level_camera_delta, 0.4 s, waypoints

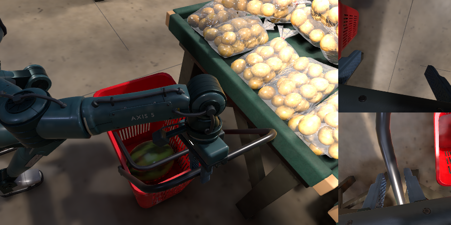R 125 511 227, 14 96 -23, -45 26 85, 32. L -320 432 975, 0 100 0, -51 0 86, 110. Camera 1271, 9 79 60, 99 -11 0

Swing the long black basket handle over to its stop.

R500499501500500500520 L500500500
